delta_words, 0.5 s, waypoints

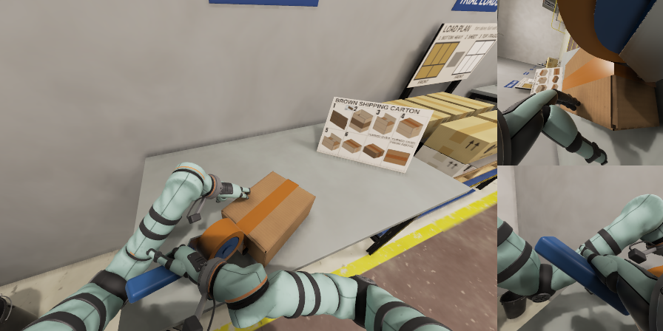R -183 410 115, -76 63 -17, -45 -31 84, 0, tips 52 83 65, 18 34 67, 4 33 63. L -53 441 343, -5 91 42, -98 3 -17, 81, tips 13 8 104, 18 -87 105, 3 -88 106. Base. Head 0 33. Camera 565, 0 65 76, 100 0 0

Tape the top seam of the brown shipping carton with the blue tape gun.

R right 26 up 61 away 28 tipnear 12 tipleft 12t501498501i500500492m500503491 L left 1 down 5 away 1 tipleft 1 close 12t500500501i502515503m500500500 B500500500 E501500
